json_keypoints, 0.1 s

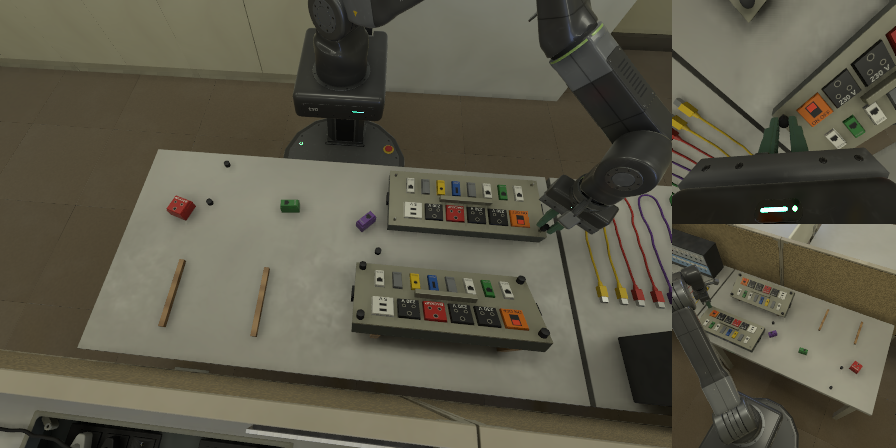R 511 496 785, 0 0 -100, -62 -78 0, 14. Base. Camera 843 76 1430, -41 -6 -91, -10 99 -2
{"arm": {"points": [510.6, 496.7, 905.2, 521.1, 509.7, 785.1, 500.2, 483.3, 785.2]}, "base": [0.0, 0.0, 0.000]}

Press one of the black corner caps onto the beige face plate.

{"arm": {"points": [510.3, 497.3, 902.4, 516.7, 505.0, 782.4, 504.2, 489.2, 782.4]}, "base": [0.0, -0.1, 0.000]}
